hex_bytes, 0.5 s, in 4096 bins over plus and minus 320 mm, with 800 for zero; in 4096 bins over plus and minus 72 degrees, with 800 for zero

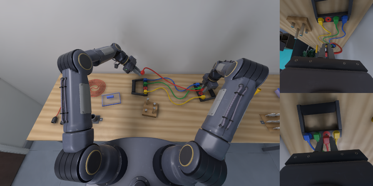R 477 712 497, 0 100 0, 9 0 -100, 21. L -1 599 554, 69 71 -16, 22 0 97, 6. Base. Camera 786, 0 84 55, 100 0 0

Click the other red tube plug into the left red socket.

7FD8078AE7F980B801FFF800800800800800800FEE800800800
